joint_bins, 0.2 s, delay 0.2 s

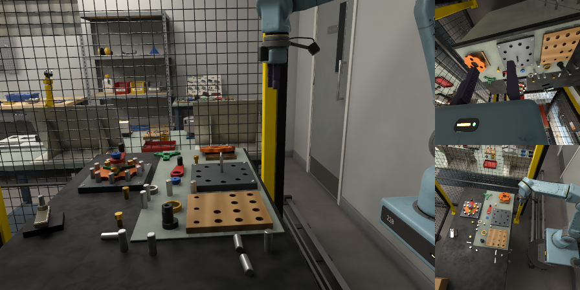R joints 16 12 0 92 -27 90 -42, 491 -122 247, 0 0 -100, 0 100 0, 52. Torso joints 586. Base. Camera 685 692 318, -5 -96 -27, -100 6 -3

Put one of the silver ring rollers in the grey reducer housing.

122 141 130 125 133 114 141 129 128 128 128 128
